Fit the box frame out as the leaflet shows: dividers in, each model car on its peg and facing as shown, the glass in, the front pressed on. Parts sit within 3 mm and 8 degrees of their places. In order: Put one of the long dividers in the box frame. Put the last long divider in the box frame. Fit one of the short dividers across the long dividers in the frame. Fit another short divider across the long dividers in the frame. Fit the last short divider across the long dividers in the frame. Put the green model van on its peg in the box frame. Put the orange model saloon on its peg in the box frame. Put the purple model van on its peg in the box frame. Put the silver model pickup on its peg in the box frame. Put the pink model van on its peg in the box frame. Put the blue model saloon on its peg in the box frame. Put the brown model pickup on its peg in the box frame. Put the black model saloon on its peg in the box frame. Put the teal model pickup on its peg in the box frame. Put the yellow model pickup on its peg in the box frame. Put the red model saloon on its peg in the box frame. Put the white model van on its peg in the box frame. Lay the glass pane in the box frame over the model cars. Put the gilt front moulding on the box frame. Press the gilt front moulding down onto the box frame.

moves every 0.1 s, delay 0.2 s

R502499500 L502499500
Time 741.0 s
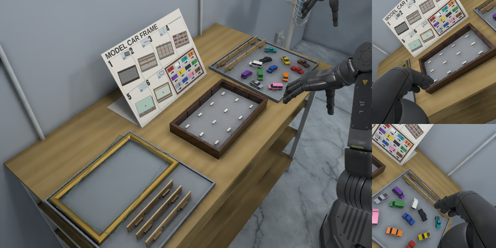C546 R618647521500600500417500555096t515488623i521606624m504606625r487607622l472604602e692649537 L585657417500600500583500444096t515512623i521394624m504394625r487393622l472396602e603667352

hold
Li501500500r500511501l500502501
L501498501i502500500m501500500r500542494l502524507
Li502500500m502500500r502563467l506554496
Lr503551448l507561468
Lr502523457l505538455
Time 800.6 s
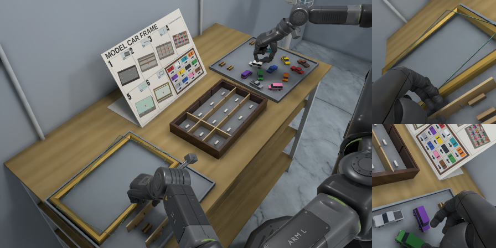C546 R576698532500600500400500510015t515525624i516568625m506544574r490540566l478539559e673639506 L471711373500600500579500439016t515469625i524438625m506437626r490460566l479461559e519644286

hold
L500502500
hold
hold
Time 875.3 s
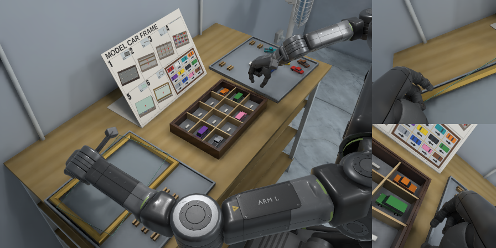C546 R568702503497600500425498566015t515526625i515568626m506543574r490540566l479539559e662647510 L430698390518595526583500444055t515501624i515406625m506456574r490460566l478461560e505645318

R532500554500503499500
R532502554
R531509552500502500500
R528516547500502499500
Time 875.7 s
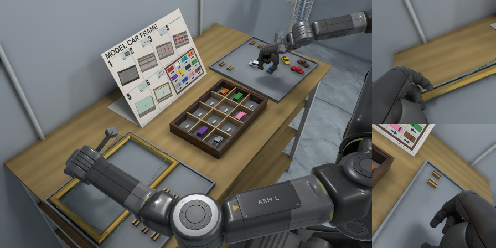C546 R582703528499600500427499569015t515526625i515568626m506544574r490540566l479539559e678638504 L430698390518595526583500444055t515501624i515406625m506456574r490460566l478461560e505645319

R521517535
R512513521
R506507509
hold
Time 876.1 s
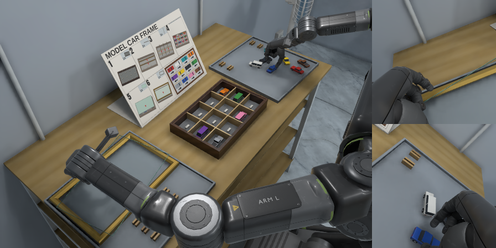C546 R591709543500600499428500570015t515526625i515568626m506544574r490540566l479539559e680637503 L430698391518595525583500444055t515501624i515406625m506456574r490460566l478461560e505645319

hold
hold
hold
hold
R500498498
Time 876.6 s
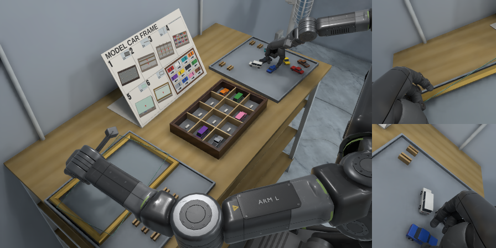C546 R591710543500600500428500570015t515526625i515568626m506544574r490540566l479539559e680637503 L430698390518595525583500444055t515501624i515406625m506456574r490460566l478461560e505645319

R499497498
hold
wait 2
R501503499
R501507499
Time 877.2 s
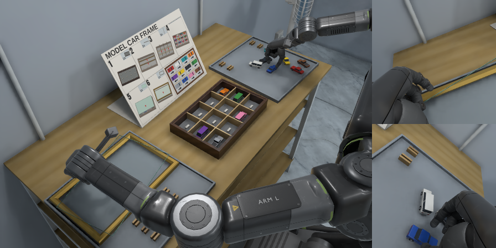C546 R591710543500600500428500570015t515526625i515568626m506544574r490540566l479539559e680637503 L430698390518595525583500444055t515501624i515406625m506456574r490460566l478461560e505645319

R501509499
R500507499
R500504499
hold
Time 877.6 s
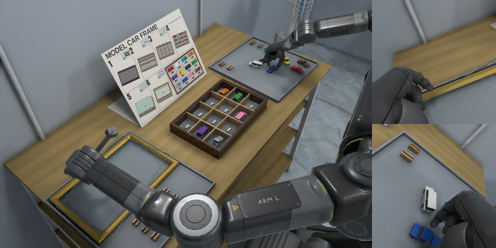C546 R591713543500600500428500570015t515526625i515568626m506544574r490540566l479539559e680638504 L430698390518595525583500444055t515501624i515406625m506456574r490460566l478461560e505645319

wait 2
Rt500506500i500494500
R501499499
R501500499t499506500i500494500
Rt500503499i501496499
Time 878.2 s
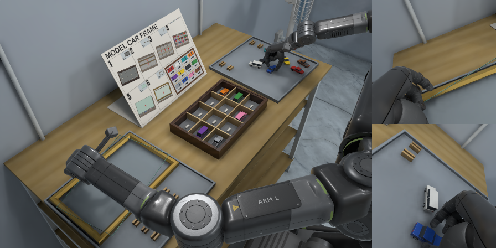C546 R591714543500600500428500570011t515529625i515566626m506544574r490540566l479539559e679638504 L430698390518595525583500444055t515501624i515406625m506456574r490460566l478461560e505645319

R500500499t500508497i501491497m500500498r500500499l500500499
R500501499t501513496i502487496m500500497r500500497l500500497
R500500499t502515495i502486495m500500497
R501497500i502487496m500500497r500500497l501500497
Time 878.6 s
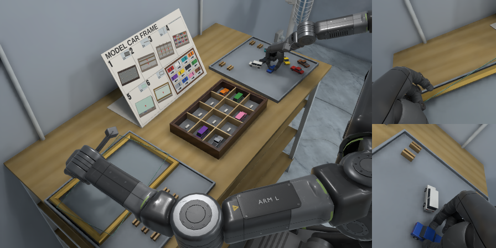C546 R591714543500600500428500570007t515531624i515562625m506544574r490540566l479539559e679638504 L430698390518595525583500444055t515501624i515406625m506456574r490460566l478461560e505645319

R501492499m500500497r500500497l501501498
R501485499m500500497l501501498
R499476497t501513496m500500497r500500497l500500498
R496471493
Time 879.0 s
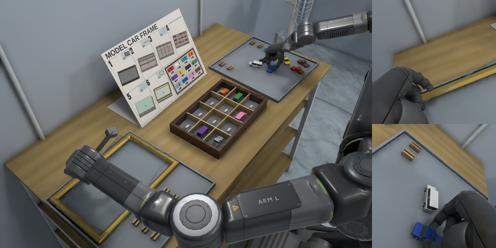C546 R591713543500600500428500570005t515533624i515562625m507544570r490540562l479540555e680638504 L430698391518595525583500444055t515501624i515406625m506456574r490460566l478461560e505645319

R488474480m500500497r500501497l500500498
R480483465500499500500
R472491452500498500500m500500497l500501498
R469496446500498500500m500500497r499501498
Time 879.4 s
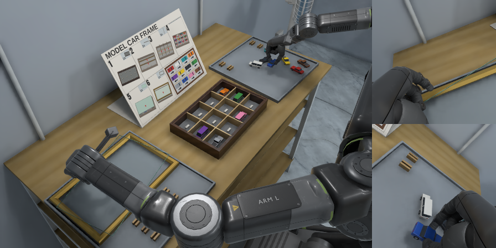C546 R588703538500600500428500570005t515533624i515562625m507544566r490540558l479540553e680637503 L430698390518595525583500444055t515501624i515406625m506456574r490460566l478461560e505645319

R466499442500498500500e473514512
R466499443500498500500
R466498443500498500500m500501500r500502499l500501499
R467499442500498500500
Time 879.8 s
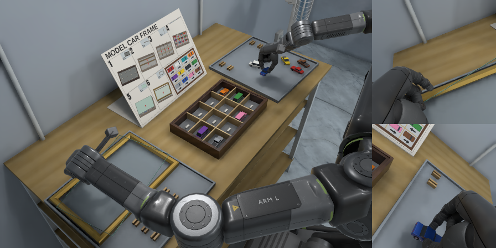C546 R575702517500600500427500568005t515533624i515562625m507544563r490541556l478541551e670642508 L430698390518595525583500444055t515501624i515406625m506456574r490460566l478461560e505645319

R467499442500498500500
R467499442500498500500e443522505
R467499442500498500500e437521501
R466499442500498500500e434520496
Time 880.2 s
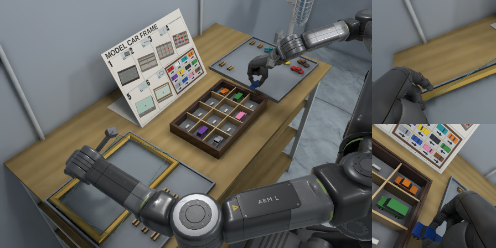C546 R562702494500600500425500566006t515533624i515562625m507545563r490543556l478542550e650651511 L430698390518595525583500444055t515501624i515406625m506456574r490460566l478461560e505645319

R467499442500497500500e432520489
R467499443e433518483
R467501444500498500500e434517477
R469503447500498500500e440515473
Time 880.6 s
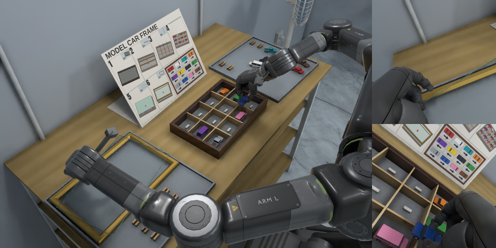C546 R548702471500600500423500564006t515533624i515562625m507545563r490543556l478542550e623659507 L430698390518595526583500444055t515501624i515406625m506456574r490460566l478461560e505645318

R476504458e454511476
R485503472
R493501486
R499500495499499501500
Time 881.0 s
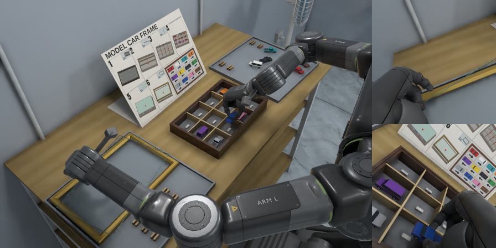C546 R536704452500600501422500562006t515533624i515562625m507545563r490543556l478542550e604664498 L430698390518595526583500444055t515501624i515406625m506456574r490460566l478461560e505645318

hold
hold
R501498501500500500500
R501502501501500500500
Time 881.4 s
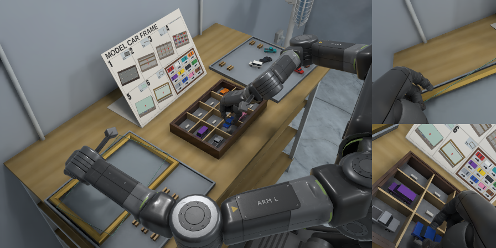C546 R535704450500600500421500561006t515533624i515562625m507545563r490543556l478542550e603664497 L430698390518595526583500444055t515501624i515406625m506456574r490460566l478461560e505645318

R502508501502500502500
R503514501
R503516501
R502515500
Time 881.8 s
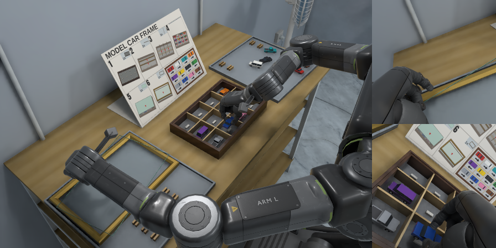C546 R535705450499600501421499561006t515533624i515562625m507545563r490543556l478542550e603665497 L430698390518595526583500444055t515501624i515406625m506456574r490460566l478461560e505645318

R501512500
R501509500
R501506500
R501504500
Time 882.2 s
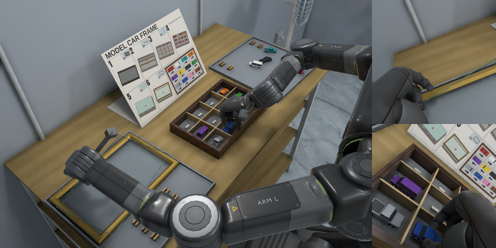C546 R535711450498600502421498561006t515533624i515562625m507545563r490543556l478542550e605668497 L430698390518595526583500444055t515501624i515406625m506456574r490460566l478461560e505645318

hold
hold
Rt502509498i502489497
R502501501t501503499i501496499
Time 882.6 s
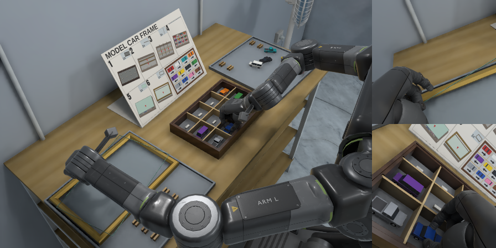C546 R535713450498600502421498561006t515533624i515562625m507545563r490543556l478542550e605669496 L430698390518595526583500444055t515501624i515406625m506456574r490460566l478461560e505645318

Rt500499500i500501500
R502500500t500499500
Rt499498500i499502500
R502498500t500497500i500502500
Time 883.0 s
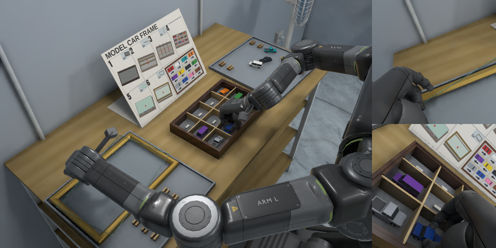C546 R535713450498600501421498561007t516532624i516563626m507545563r490543556l478542550e605669496 L430698390518595526583500444055t515501624i515406625m506456574r490460566l478461560e505645318

R502493500t500494500i500504500
R502486501t500494500i500505500e496491502
R502477503t500494500i500503500
R503472508501498500500t500497500i500501500m500499502r500499501l500499501
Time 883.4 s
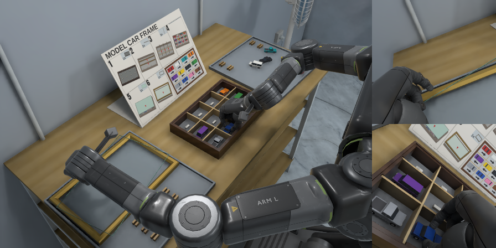C546 R535712450498600501421498561011t515529624i515566626m507545563r490543556l478542550e605668497 L430698390518595526583500444055t515501624i515406625m506456574r490460566l478461560e505645318

R506476523501494500500t500500501m500499505r500499502l501497503
R511485540501490499500m500498507r500498506l500499504
R517494554501487499500m500499507r500499504l500499503e557479529
R521497561501485499500m499500505l501500506e566477526
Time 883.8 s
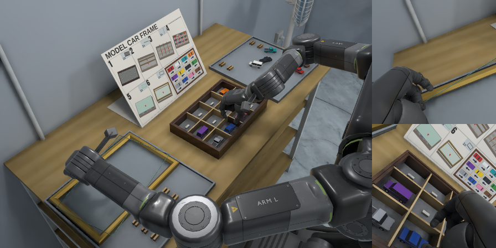C546 R537703456498600503418497557015t515526624i515568626m507544566r490542557l478540552e612661503 L430698390518595526583500444055t515501624i515406625m506456574r490460566l478461560e505645318

R524499562502484499500m499501503r500498503e569477520
R526499561502484499500t500499500m500500502r500498503e568478512
R529499559502484499500m500500502r500499503e565478506
R532499558502484499500r500500502
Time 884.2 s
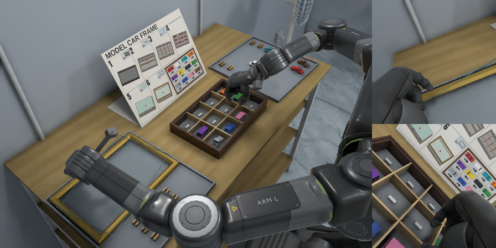C546 R545702480500600505408498539014t515526625i515568626m506543573r490540562l479539558e638652511 L430698390518595526583500444055t515501624i515406625m506456574r490460566l478461560e505645318

R535499557502484500500
R538498556502484500500r500501501
R541499553502484500500r500501501
R543499550502484500500r500501501
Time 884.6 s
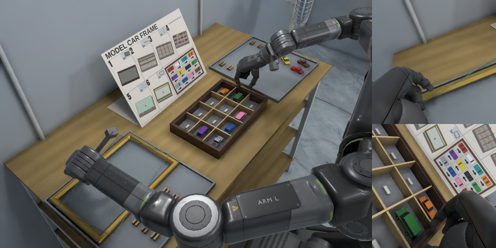C546 R556702500500600507402499520015t515525625i515568626m506543574r490539565l479540559e656646511 L430698390518595526583500444055t515501624i515406625m506456574r490460566l478461560e505645318

R545499547503484500500
R548499545503484500500
R551499542502483499500
R553499539502483499500
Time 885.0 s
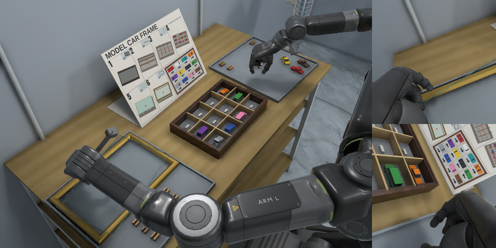C546 R573702521498600510400498499015t515525625i515568626m506543574r490540566l479540559e673640507 L430698390518595526583500444055t515501624i515406625m506456574r490460566l478461560e505645319

R555499536502483500500
R557499534503484501500
R558500531503484501500
R559502528502483500500
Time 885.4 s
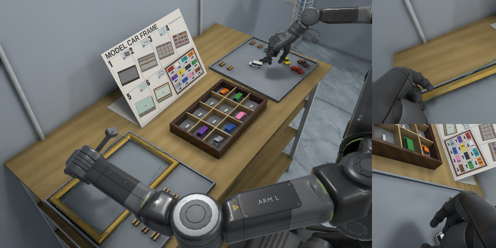C546 R596702539496599512403499474015t515525625i515568626m506543574r490540566l479540559e684634501 L430698391518595525583500444055t515501624i515406625m506456574r490460566l478461560e505645319

R559508525502484500500
R554515521502485500500
R542517514502489500500
R525514508501493500500
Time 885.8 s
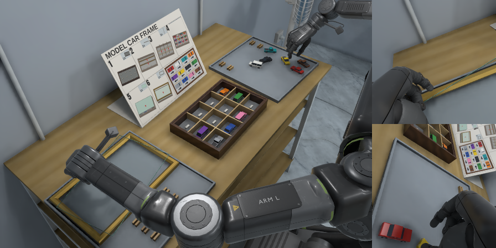C546 R617703549492599514410499456015t515525625i515568626m506543574r490540566l479540559e687633499 L430698390518595525583500444055t515501624i515406625m506456574r490460566l478461560e505645319

R511507503
R503502500
hold
hold
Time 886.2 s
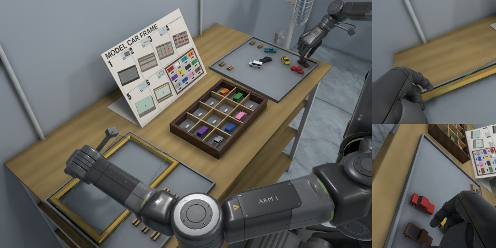C546 R629709554490598514415499447015t515525625i515568626m506543574r490540566l479540559e686634500 L430698391518595525583500444055t515501624i515406625m506456574r490460566l478461560e505645319

R500503499
R500506499
R500508498
R500507498
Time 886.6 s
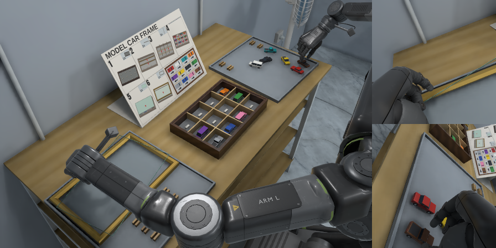C546 R629711554490598514415500447015t515525625i515568626m506543574r490540566l479540559e685634500 L430698390518595525583500444055t515501624i515406625m506456574r490460566l478461560e505645319

R500504499
hold
hold
hold
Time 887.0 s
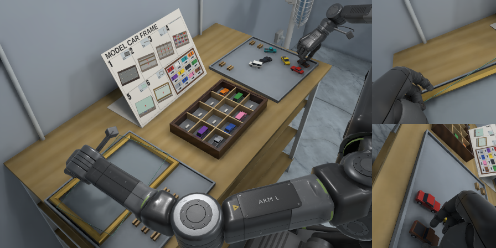C546 R629713554491599514415500447015t515525625i515568626m506543574r490540566l479540559e684635501 L430698391518595525583500444055t515501624i515406625m506456574r490460566l478461560e505645319

R500499499t500507500i500495500
hold
R500500499i500494500
R500500499t500502499i500498499
R500500499t501507498i501493498m500500499r500500499
R500500499t501512496i502488496m500500497r500500497l500500497
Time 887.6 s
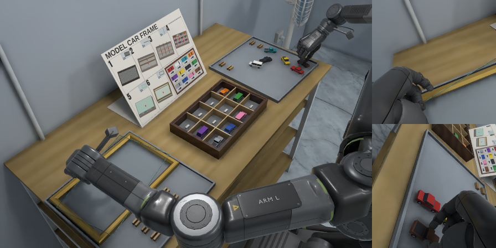C546 R629714554491599514415500447007t515531625i515564626m506543574r490540566l479540559e684635501 L430698391518595525583500444055t515501624i515406625m506456574r490460566l478461560e505645319

Rt501515496i502486496
R500497499m500500497r500500497
R500492499m500500497r500500497l501500498
R500485499m500500497l501501498
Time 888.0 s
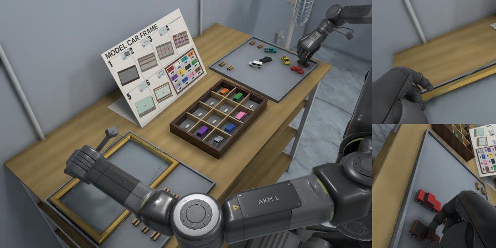C546 R629714554491599514415500447005t515533624i516562625m506543572r490540563l479540557e684635501 L430698391518595525583500444055t515501624i515406625m506456574r490460566l478461560e505645319

R498476498m500500497r500500497l500501498
R493471497500502500500
R477475495500507500500m500500497r500501497l500500498
R460484491500513500500
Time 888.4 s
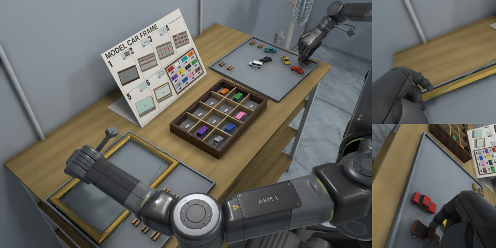C546 R628708554491598515415500447004t515533624i516562625m506544568r490540560l479541554e686633500 L430698391518595525583500444055t515501624i515406625m506456574r490460566l478461560e505645319

R445492486500518500500m500500497l500501498
R439496481501520500500m500501497r499501498
R437498475501521500500
R439498470500522501500
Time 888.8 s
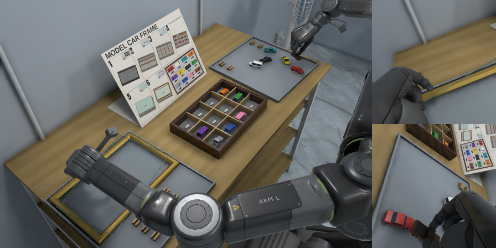C546 R612702550494599516407500464004t515533624i516562625m506544565r491541557l479541552e685633500 L430698391518595525583500444055t515501624i515406625m506456574r490460566l478461560e505645319

R444498466500522501500r500502499l500500499
R449498463500520501500
R453498458500520501500
R458499455500520500500e477511511
